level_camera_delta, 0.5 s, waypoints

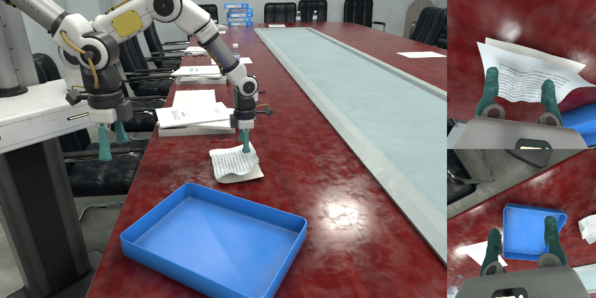R -235 305 647, -1 100 0, 13 0 99, 72. L 58 468 996, -1 100 0, 11 0 -99, 72. Camera 535, -1 44 90, 100 2 0

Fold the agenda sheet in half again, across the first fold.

R499500500 L507553500501499499500
